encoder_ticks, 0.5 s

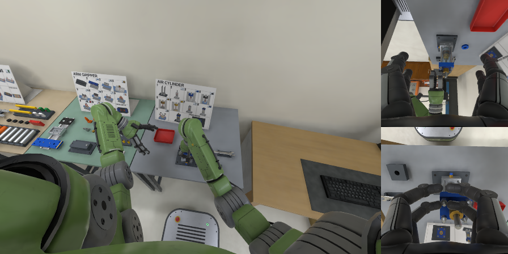R joints -37 0 36 78 118 151 62, 417 58 149, 0 0 -100, -4 100 0, 3, tips 18 -10 131, 18 9 130, -18 12 131, -18 -13 132. L joints 34 -11 73 37 142 165 -96, 449 281 202, 0 -65 -76, 100 0 0, 126, tips 18 74 147, 18 -74 147, -18 -74 147, -18 74 147. Torso joints 827. Base. Camera 105 12 844, 58 8 -81, 14 -99 0
1625,2046,2457,2940,3385,3765,2758,3,18,-10,131,18,9,130,-18,12,131,-18,-13,132,2430,1926,2881,2465,3666,3926,950,126,18,74,147,18,-74,147,-18,-74,147,-18,74,147,827,0,0,2048

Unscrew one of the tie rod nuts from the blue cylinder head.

1647,1994,2556,2869,3431,3709,2250,5,18,-10,131,18,10,131,-18,9,130,-18,-7,130,2430,1927,2880,2464,3666,3926,950,126,18,74,147,18,-74,147,-18,-74,147,-18,74,147,827,0,0,2048
